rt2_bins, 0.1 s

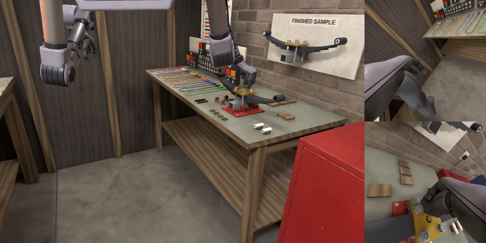R 478 -491 986, -1 0 -100, -25 -97 1, 0, tips 15 54 119, 21 57 126, 5 41 119, -12 43 56, -28 40 51. L 440 299 1143, 0 0 -100, -100 1 0, 38, tips 15 -10 115, 24 -82 117, 5 -43 74, -11 -40 66, -27 -38 59. Base. Camera -770 -140 1353, 91 -1 -41, -1 -100 -1

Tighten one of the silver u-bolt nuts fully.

0 128 128 128 128 128 128 255 128 128 128 128 128 128 128 128 128 128 128 128 128 128 128 128 128 128 128 128 128 155 128 128 128 128 128 128 128 128 128 128 128 128 128 128 128 128 128 128
